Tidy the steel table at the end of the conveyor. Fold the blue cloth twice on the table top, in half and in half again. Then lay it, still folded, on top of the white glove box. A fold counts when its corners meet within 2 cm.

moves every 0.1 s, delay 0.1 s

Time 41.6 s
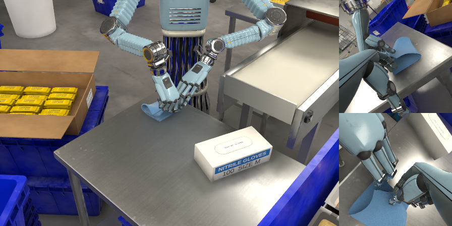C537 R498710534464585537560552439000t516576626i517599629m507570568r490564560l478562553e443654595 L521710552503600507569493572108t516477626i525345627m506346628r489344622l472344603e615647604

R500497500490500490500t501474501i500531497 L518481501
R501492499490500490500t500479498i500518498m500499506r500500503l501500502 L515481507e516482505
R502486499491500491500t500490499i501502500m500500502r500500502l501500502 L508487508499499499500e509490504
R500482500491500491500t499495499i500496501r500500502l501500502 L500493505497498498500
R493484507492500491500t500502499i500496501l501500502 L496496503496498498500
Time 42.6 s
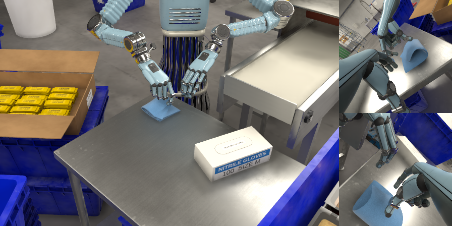C537 R493701540490599509569513429033t517549628i516629627m507570582r491563572l480560562e423660618 L528699554508600499566496575108t516477626i525345627m507345627r489344622l472344603e621641607

R483501518498500497500 L496496504496499497500
R484502517498500497500 L496496503496498497500
R486503516498500498500 L496496503496498497500
R488502513499500498500 L497496503496499498500
R493501508 L498498502497499499500
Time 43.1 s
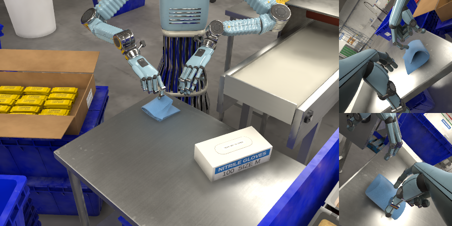C537 R484702549496600503570505428033t517549628i516629627m507570582r491563572l480560562e414659633 L526696556513599491563499578108t516477626i525345627m507345627r489344622l472344603e619645607

hold
hold
R500500500
R498501501499500500500 L500501500
R491504503497500497500 L498510497
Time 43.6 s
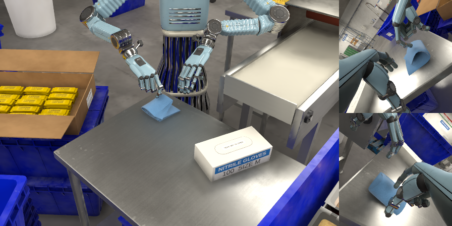C537 R482702551497600503570504429033t517549628i516629627m507570582r491563572l480560562e413658636 L526696556513598489562500578108t516477626i525345627m507345627r489344622l472344603e618647607

R483507506495500495500 L496519493
R476510508494500494500e491496529 L494525491
R473512509494500494500e491495529 L493527491
R477514508495500495500 L493526494
R483514507496500496500 L494522497500500500500
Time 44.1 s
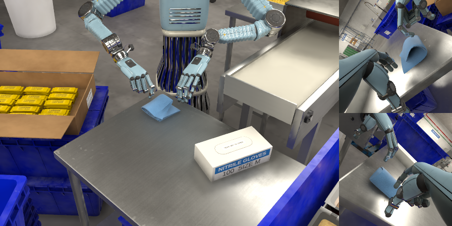C537 R473706554506600494570492429033t517549628i516629627m507570582r491563572l480560562e409656648 L523706552514598489562500578108t516477626i525345627m507345627r489344622l472344603e614652608

R490512504 L496516498
R497510502 L498511500
R502506499 L499506500
R504502497
R505501496 L500500500
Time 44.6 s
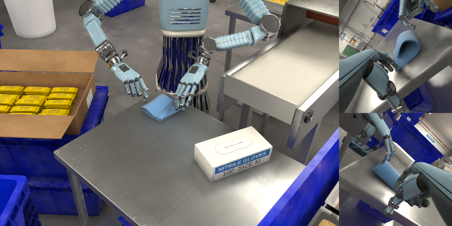C537 R468712556509599490569487429033t517549628i516629627m507570582r491563572l480560562e409657652 L521715551514598489562500578108t516477626i525345627m507345627r489344622l472344603e610657609

R505500495
R506500494
R506500494
R506499495
R505499496
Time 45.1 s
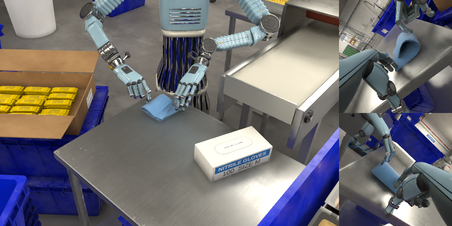C537 R471712553509599491570487429033t517549628i516629627m507570582r491563572l480560562e410659649 L521715551514598489562500578108t516477626i525345627m507345627r489344622l472344603e610657609

R504500497
R502501498
R501502499
R500503500
R500502500
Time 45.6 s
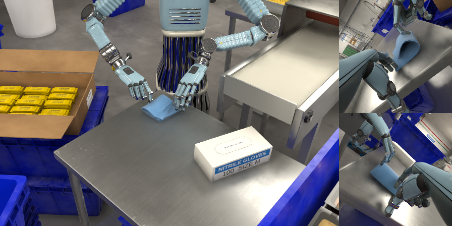C537 R473713551509599491569487429033t517549628i516628627m507570582r491563572l480560562e411660647 L521715551514598489562500578108t516477626i525345627m507345627r489344622l472344603e610657609

hold
hold
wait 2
R499493500
R497488500
R490490503
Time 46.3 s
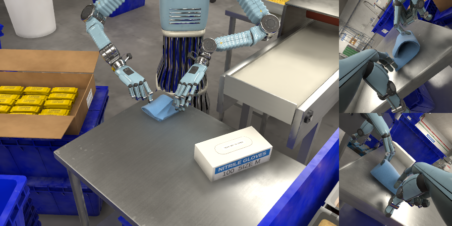C537 R473712551509599491569487429033t517549628i516628627m507570582r491563572l480560562e411659647 L521715551514598489562500578108t516477626i525345627m507345627r489344622l472344603e610657609

R483495507
R482502508
R486509508
R492510504
R498509501
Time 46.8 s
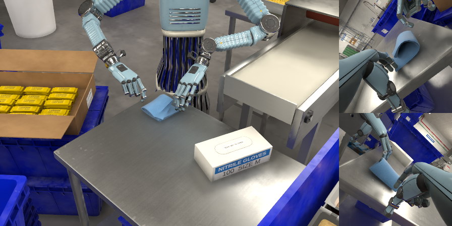C537 R465711554509599490569487429033t517549628i516628627m507570582r491563572l480560562e408656651 L521715551514598489562500578108t516477626i525345627m507345627r489344622l472344603e610657609

R502505498
R505501496
R506500495
R506500494
R505501495
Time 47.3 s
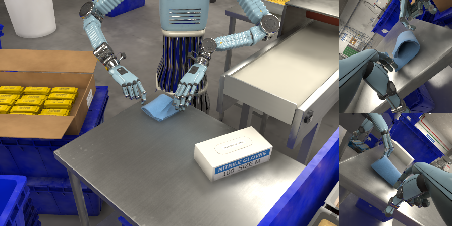C537 R466714553509599491570487429033t517549628i516628627m507570582r491563572l480560562e410658650 L521715551514598489562500578108t516477626i525345627m507345627r489344622l472344603e610657609

R505502495
R505502496
R504501496
R503501497
hold
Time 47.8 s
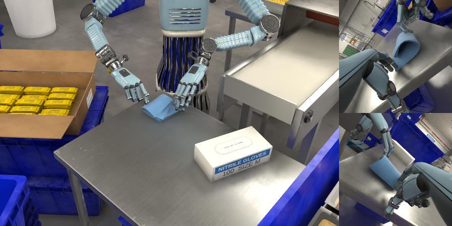C537 R469715550509599491570487429033t517549628i516628627m507570582r491563572l480560562e411659647 L521715551514598489562500578108t516477626i525345627m507345627r489344622l472344603e610657609

hold
hold
R502500499
R503501497
R504501496
R504501496
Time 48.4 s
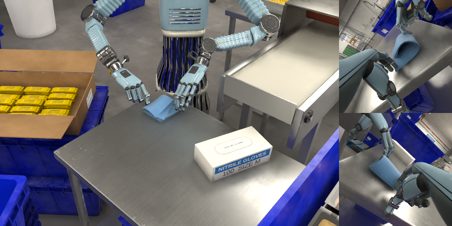C537 R470715549509599491569487429033t517549628i516628627m507570582r491563572l480560562e412660646 L521715551514598489562500578108t516477626i525345627m507345627r489344622l472344603e610657609

R504500497
R503500497
R502500498
Rt499501500
hold
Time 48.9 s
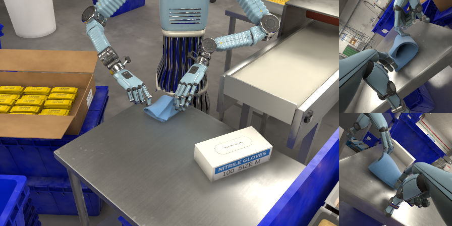C537 R471715547509599491569487429033t517549628i516628627m507570582r491563572l480560562e413661644 L521715551514598489562500578108t516477626i525345627m507345627r489344622l472344603e610657609

hold
R499494501501500501500 L501495500e502494496
R499488503 L502490500
R501481503503500503500 L503482499
R504477503505500504500 L504476499
R513478502505500505500 L501472500
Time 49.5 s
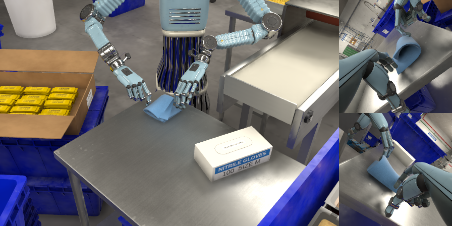C537 R471711548507600493570490429033t516549628i516628627m507570582r491563572l480560562e410658643 L522710551514598489562500578108t516477626i525345627m507345627r489344622l472344603e612654607

R522482503505500505500 L496473504
R525489503504500505500 L491481508
R523497502504500504500 L488493510
R516505501503500502500 L488504507
R509511500 L490512504
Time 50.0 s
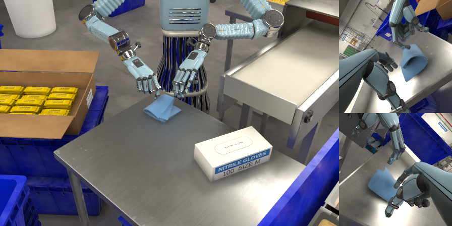C537 R481703550498600502570503428033t516549628i516628627m507570582r491563572l480560562e412657635 L519699554514598489562500578108t516477626i525345627m507345627r489344622l472344603e611651604

R506514500 L494517502e493508501
R504515499 L498520499
R503514498 L500519496
R503512498 L501518496
R502509499 L502514497
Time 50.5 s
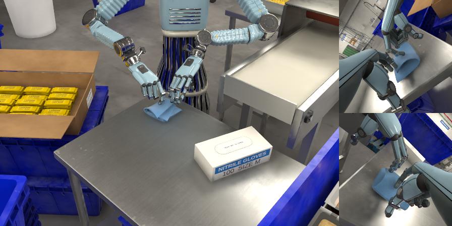C537 R485710549498600503570504428033t516549628i516628627m507570582r491563572l480560562e416661634 L516708554514598489562500578108t516477626i525345627m507345627r489344622l472344603e608655605

R500508500 L502510499
L501506499
Li500500501
L501499500
Ri501500502 L503494500i500501501
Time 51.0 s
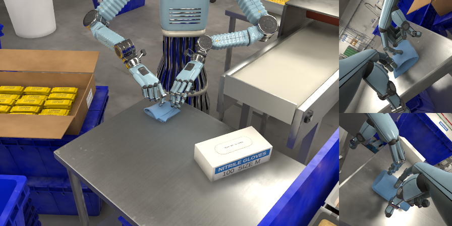C537 R485711548498600502570502428033t516549628i516628626m507570582r491563572l480560562e416662634 L517712553513598488562501578108t516477626i525344627m507345627r489344622l472344603e608657607

L506486500
L510476500
L516470502e518477496
Ri500501501 L520470503
L514480502
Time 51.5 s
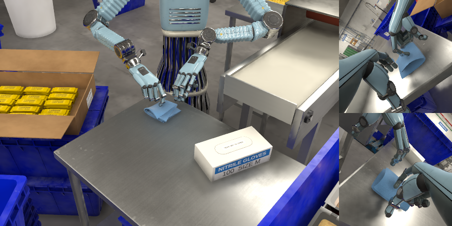C537 R485711548499600502570502428033t516549628i517628627m507570582r491563572l480560562e416662634 L521702554513598489562500578108t516477626i525345628m507345627r489344622l472344603e613651606

hold
hold
Ri500501501
R500505502i500500501 L500500500
R500498501502499503500t500502500i500496500m500499498r500500498l500500499 L503499503
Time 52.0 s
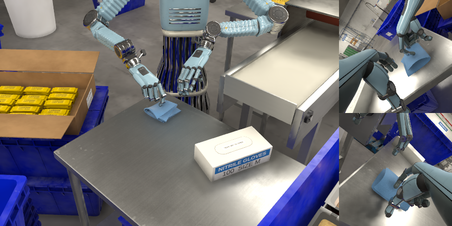C537 R485711548499600502570502428033t516549628i516628627m507570582r491563572l480560562e416662634 L525697554514598489562500578108t516477626i525345628m507345627r489344622l472344603e617647606

R501490499504499504500t500504500i500497500m500499500r500500499l500500501 L506499508
R505482497507498506500t500504500i500494500m500499499r500500499l501500500 L510499512
R510476493509498509500t500504500i500497501m500499500r500500501l501500501 L512500514
R516477487510498511500t499502500i500497500 L511500514
R521481482511497511500t500506500i501492500m500499497r500500497l500500497 L509501512
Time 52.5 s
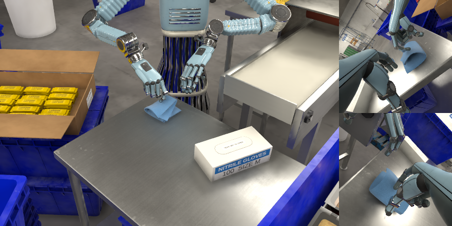C537 R487704547490599510571515431027t517553628i516622627m507569581r491563571l480560562e417658625 L529697559514598489562500578108t516477626i525345628m507345627r489344622l472344603e621646610

R526489479511497511500t500504500i500498500m500499500r499500500l500501500 L507500507
R528497476510498512500t500504499i500499500l500500501 L504500504
R528506476510498512500t499499500i499501500
R525513478510498512500t499500500i500497500m501499498r500500498l501500499
R518516484508499510500t499501500i500499500m501500500r500500499l501500500
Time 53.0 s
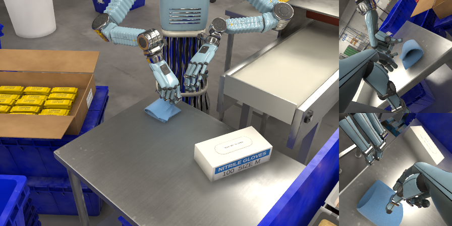C537 R500700536468590530567544440021t517556628i516619627m507569581r490563572l479560563e437651596 L532697563514598489562500578108t516477626i525345628m507345627r489344622l472344603e624646613

R511517490506499508500t499503500i500498500m500499497r500500497l501500498
R505516496503500505500i500502500m500500501r500500501l501500501
R501512499
R500506501
R499502501
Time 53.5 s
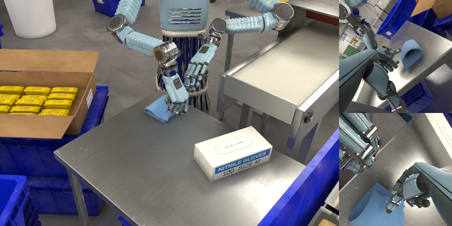C537 R505708531456581539561559447019t517558628i516618627m507569581r490563571l479560562e451649587 L532697563514598489562500578108t516477626i525345628m507345627r489344622l472344603e624646613

hold
R500500500
R500500501t499499500i500502500
R497500505501500501500
R493500509502500503500
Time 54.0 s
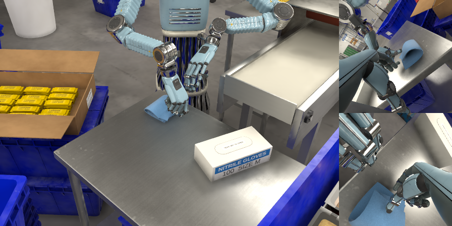C537 R504709532456581538561558446021t517557628i516620627m507569582r490563572l480560563e451650588 L532697563514598489562500578108t516477626i525345628m507345627r489344622l472344603e624646613

R490500511
R488500511
R485500511501500500500
R483499509
R485499506
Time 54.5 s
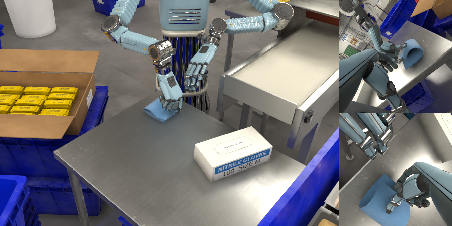C537 R498709538454580540560561447021t517557628i516621627m507569582r490563572l480560563e445651591 L532697563514598489562500578108t516477626i525345628m507345627r489344622l472344603e624646613

R488498503t499503499i500495500
R492496502500500500500
R496494500499500499500t499504499i500495500
R500492499t499505499i500495500m500499500
R501492499499500499500t499505499i500495500
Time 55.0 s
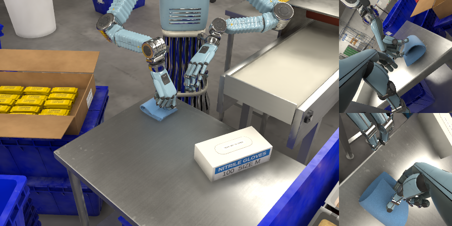C537 R493707539455580539560560447016t517560627i516616627m507570582r490563572l480560563e440650594 L532697563514598489562500578108t516477626i525345628m507345627r489344622l472344603e624646613

R502493499499500498500t499505499i500495500
R501495500499500498500t499505499i500495500
R501496499499500499500t499505500i500495500
R501497499499500499500t499505501i500495500
R502499499499500499500t499505500i500495500
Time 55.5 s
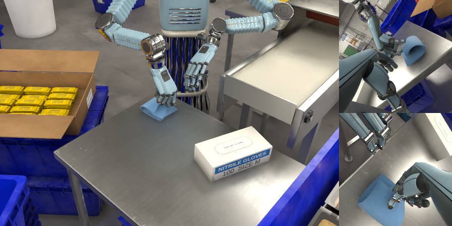C537 R494704538457582537562557446005t517567627i516608628m507569581r490563572l480560563e439650594 L532697563514598489562500578108t516477626i525345628m507345627r489344622l472344603e624646613

R501501499499500498500t499506499i500495500
R502502499499500498500i500495500
R501502499499500499500i500495500
R501501499498500499500i501495500
R501501499i501495500
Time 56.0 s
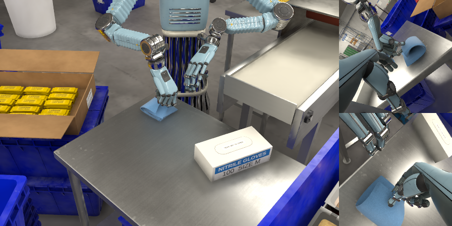C537 R495704537459584536563554445000t517572627i516604628m507569581r490563572l480560563e438650594 L532697563514598489562500578108t516477626i525345628m507345627r489344622l472344603e624646613

R502502499499500498500
Rt499500501i500496499m501500499r500500499l501500499
R501500500499500499500t499507496i502486496m501500497r500500496l501500497
Rt499512494i503480494m501499496l501500496
Rt499513493i503482494r500500496l501500496
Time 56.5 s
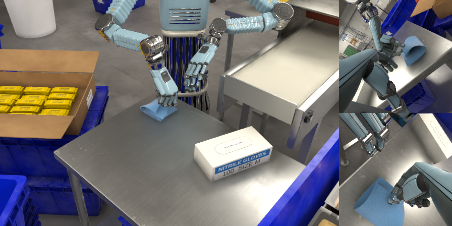C537 R496705537461586534565551444000t518577626i518596626m507568582r491563569l480561561e438651595 L532697563514598489562500578108t516477626i525345628m507345627r489344622l472344603e624646613

Rt499513494m500499496r500500496l501500497
Ri503485496m500499496r500500496l501500497
Rr500500496l500500497
Rt499514495m501499496r499500496l500500497
Rm501499496r499500496l500500497
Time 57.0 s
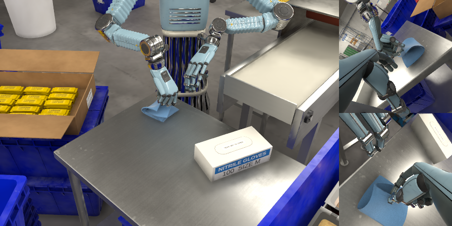C537 R496705537461586534565551443000t519576626i521594626m507567580r491562564l479561555e438651595 L532697563514598489562500578108t516477626i525345628m507345627r489344622l472344603e624646613

Ri500484495r499500496l500500497
Rt498515494m501499496r500501497l500501497
hold
Rm501499496r500502499
Rr499502499
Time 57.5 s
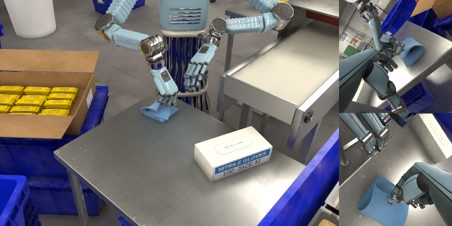C537 R496705537461586534565551444000t518576626i518594626m507567579r491563559l478562551e438651595 L532697563514598489562500578108t516477626i525345628m507345627r489344622l472344603e624646613

Rr499502499
Rm501499496
hold
Rr500501499
hold
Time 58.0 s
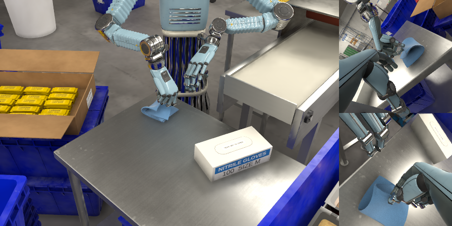C537 R496705537461586534565551444000t518576626i518594626m507568579r490564558l478562551e438651595 L532697563514598489562500578108t516477626i525345628m507345627r489344622l472344603e624646613

Rm501499496
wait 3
L494505493
L488510486
L486513485
L487514487
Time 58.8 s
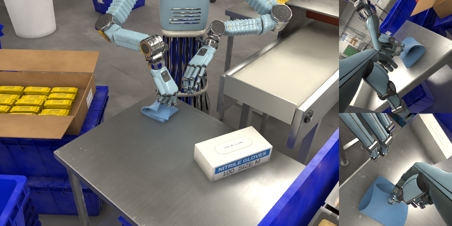C537 R496705537461586534565551444000t518576626i518594626m507568579r490565557l478562551e438651595 L529700559514598489562500578108t516477626i525345628m507345627r489344622l472344603e621647611

L488516489e486509493
L488518491
L490519493
L492518496
L494516498
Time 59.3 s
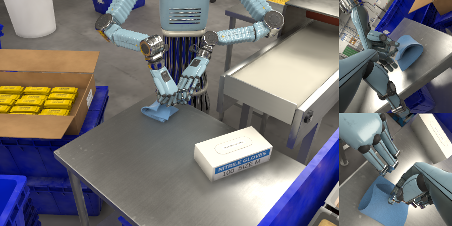C537 R496705537461586534565551444000t518576626i518594626m507568579r490565557l478562551e438651595 L523709553514598489562500578108t516477626i525345628m507345627r489344622l472344603e613653608

R500501500 L496513500
R502502499500499500500 L498507501
R504504499499498499500
R506505497499497499500
R507507495500496500500
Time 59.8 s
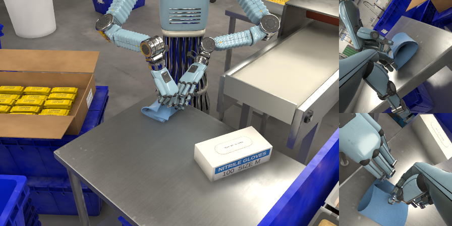C537 R497706536461586533566551444000t518576626i518594626m507568579r490565557l478562551e439651595 L521715553514598489562500578108t516477626i525345628m507345627r489344622l472344603e610657609

R508506494500495500500
R507505496500496500500
R504503498 L500500500
R501502500499499499500
R500501500
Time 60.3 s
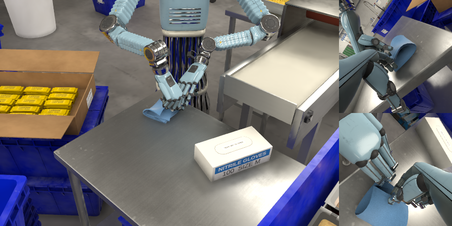C537 R500708534459586531569551449000t518576626i518595627m507568579r490565557l478562551e443651593 L521715553514598489562500578108t516477626i525345628m507345627r489344622l472344603e610657609

hold
R500500500500500500500 Li501499499
hold
L501501499
hold
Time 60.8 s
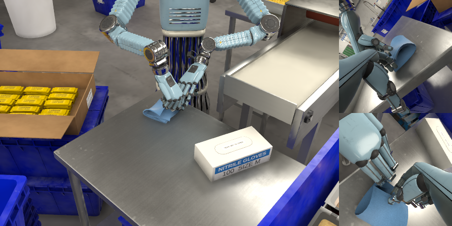C537 R500709534459586530569551449000t518576627i518595627m507568579r490565557l478562551e443652593 L521715553514598489562500578108t516477626i525345627m507345627r489344622l472344603e610657609

L501502499
hold
R502501499 L500501500
R504501497 Li500500501
R506501496500499500500 L500501500
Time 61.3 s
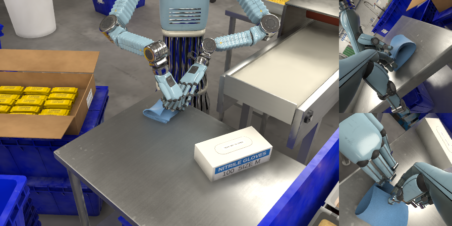C537 R500709534459586530569551449000t518576627i518595627m507568579r490565557l478562551e443652593 L521715552514598489562500578108t516477626i525344627m507345627r489344622l472344603e610657609

R508501496500498500500
R509501496500498499500 Li500501500
R508501496499498499500m501499496
hold
hold
